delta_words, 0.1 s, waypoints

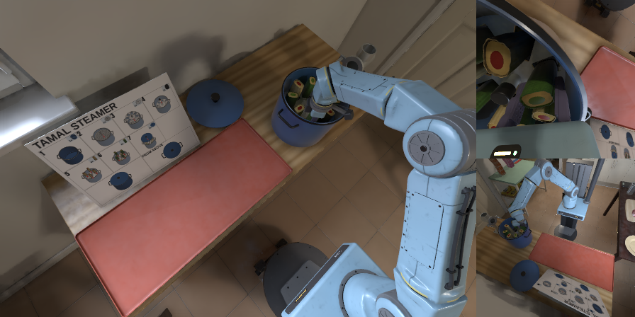R 319 664 415, 12 99 -5, -22 -3 -98, 42. Base. Camera 1655, 8 93 37, 100 -8 0

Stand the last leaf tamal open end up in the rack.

R down 8 tipaway 0 close 10 B499500500
